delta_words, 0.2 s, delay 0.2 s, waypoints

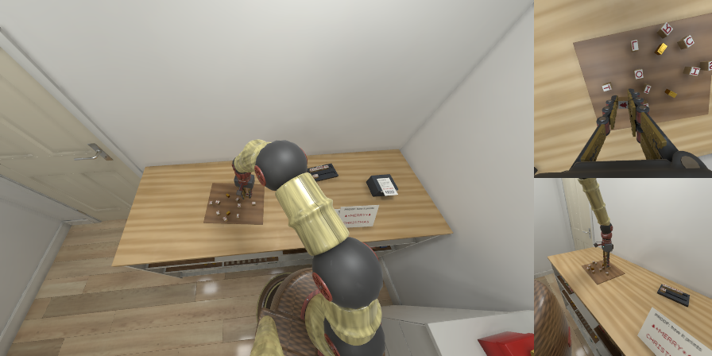R -108 898 474, -1 100 0, -98 -1 17, 19. Base. Camera 1833, 0 84 55, 100 0 0

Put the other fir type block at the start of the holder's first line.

R right 111 down 1 away 52 ccw 24 tipright 1 close 6 B500501500
